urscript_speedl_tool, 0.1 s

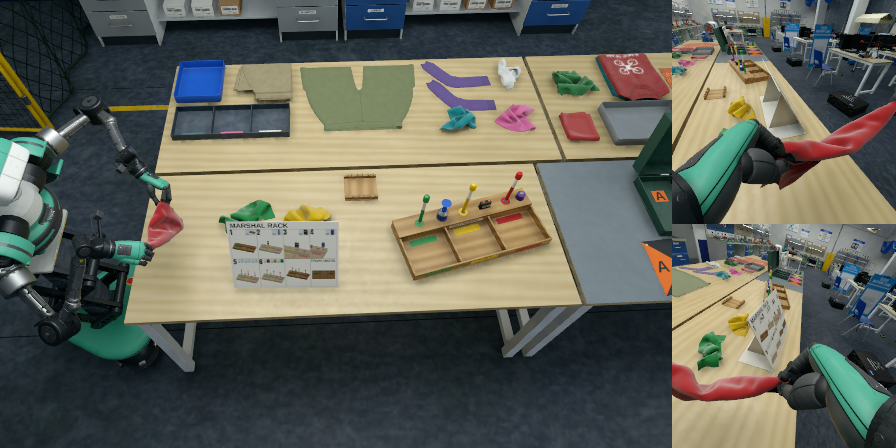R -638 1389 772, 10 92 38, 99 -7 -10, 0, tips 14 47 122, 22 53 126, 3 47 125, -12 47 122, -28 49 110. L -656 1448 988, 3 78 -63, -100 2 -2, 0, tips 13 -47 123, 23 -50 126, 4 -50 126, -12 -47 122, -27 -49 110. Base. Camera 1725, 0 84 53, 100 0 0

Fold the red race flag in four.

speedl(in_tool([-0.042, -0.017, 0.042, 0.05, -0.31, -0.15]), a=5) # right
rq_move(255) # right
set_thumb([0.000, 0.000, 0.000]) # right
set_index([0.000, 0.000, 0.000]) # right
set_middle([0.000, 0.000, 0.000]) # right
set_ring([0.000, 0.000, 0.000]) # right
set_little([0.000, 0.000, 0.000]) # right
speedl(in_tool([-0.011, 0.018, -0.015, -0.02, -0.26, -0.01]), a=5) # left
rq_move(255) # left
set_thumb([0.000, 0.000, 0.000]) # left
set_index([0.000, 0.000, 0.000]) # left
set_middle([0.000, 0.000, 0.000]) # left
set_ring([0.000, 0.000, 0.000]) # left
set_little([0.000, 0.000, 0.000]) # left
set_base([0.000, 0.000, 0.00])
